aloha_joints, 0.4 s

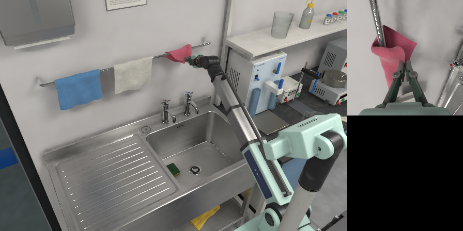R joints 8 115 165 165 11 -46 79, 973 -104 763, 94 0 -34, -34 0 -94, 3. Torso joints 636. Camera -277 767 1541, 67 -42 -62, -52 -85 2
[0.145, 2.005, 0.165, 0.165, 0.189, -0.795, 1.384, 0.03, 0.636]

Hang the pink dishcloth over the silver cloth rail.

[0.146, 2.013, 0.162, 0.162, 0.189, -0.802, 1.385, 0.22, 0.636]
